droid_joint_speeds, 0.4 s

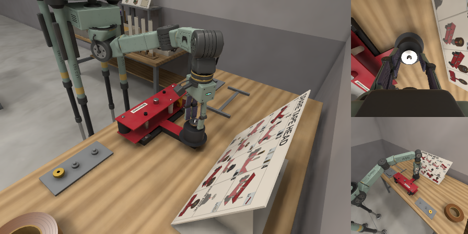R joints -29 107 85 59 78 102 73, 858 -24 115, 0 0 -100, 97 -26 0, 48. Torso joints 571. Base. Camera 1178 -444 522, -56 56 -61, 68 73 5

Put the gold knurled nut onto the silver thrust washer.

[0.07, 0.10, -0.04, -0.07, -0.05, 0.10, -0.04, 0.60, 0.000, 0.000, 0.000, 0.000]
